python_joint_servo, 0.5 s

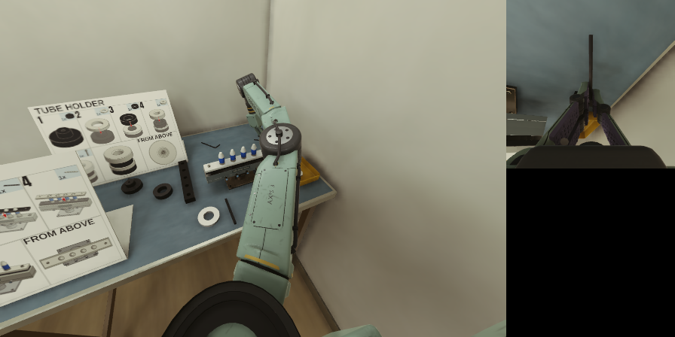R joints 36 103 -99 40 87 -106 -32, 844 -265 60, -19 -31 -93, 55 -82 16, 4. Torso joints 618. Base. Head -16 43. Camera 236 -23 493, 70 -20 -68, -28 -96 0
arm.servo_j([0.628, 1.798, -1.724, 0.697, 1.521, -1.859, -0.558])
arm.gripper.move(0.004)
torso.move(0.618)
base.move(0.000, 0.000, 0.000)
head.move(-0.281, 0.749)

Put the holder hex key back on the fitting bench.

arm.servo_j([0.652, 1.763, -1.717, 0.747, 1.504, -1.827, -0.521])
arm.gripper.move(0.000)
